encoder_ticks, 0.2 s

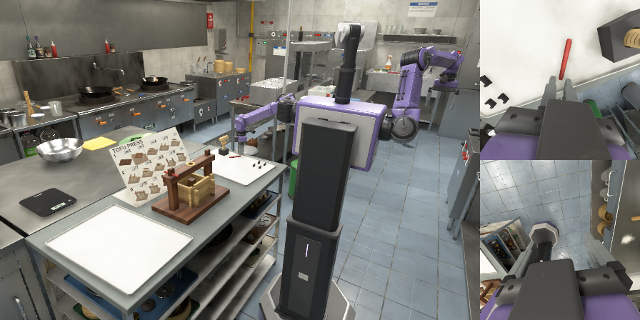R joints 153 -8 -29 77 50 -99 4, 528 -363 458, 0 0 -100, 0 -100 0, 94. L joints 87 16 -61 82 108 -72 61, 326 647 38, -1 0 -100, 66 75 0, 18. Torso joints 841. Base. Camera -1225 -269 805, 78 46 -42, 52 -86 2
3789,1960,1713,2925,2614,919,2091,94,3036,2232,1359,2976,3282,1229,2740,18,841,0,0,2048

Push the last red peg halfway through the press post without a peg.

3789,1960,1713,2925,2614,919,2092,94,3024,2241,1367,2958,3281,1235,2743,18,841,0,0,2048
